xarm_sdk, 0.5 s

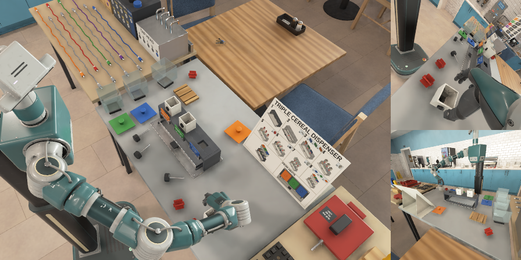R 545 -251 129, 0 0 -100, -33 94 0, 80, tips 15 -1 124, 23 94 126, 6 94 126, -10 40 66, -21 39 60. Base. Camera 351 -659 1320, 16 56 -82, 96 -27 0
arm.set_servo_cartesian([544.9, -251.0, 129.0, -179.8, -0.1, -160.8])
arm.set_gripper_position(708)
arm.move_thumb(15.1, -0.5, 124.2)
arm.move_index(23.3, 94.4, 125.7)
arm.move_middle(5.8, 94.3, 125.6)
arm.move_ring(-9.9, 40.0, 66.1)
arm.move_little(-21.0, 39.1, 59.7)
base.move(0.0, 0.0, 0.0)

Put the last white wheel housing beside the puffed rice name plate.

arm.set_servo_cartesian([543.2, -249.7, 92.0, -180.3, 0.2, -160.3])
arm.set_gripper_position(711)
arm.move_thumb(15.1, -0.8, 124.2)
arm.move_index(23.3, 94.6, 125.7)
arm.move_middle(5.8, 94.5, 125.6)
arm.move_ring(-10.0, 40.4, 65.5)
arm.move_little(-21.4, 39.5, 59.0)
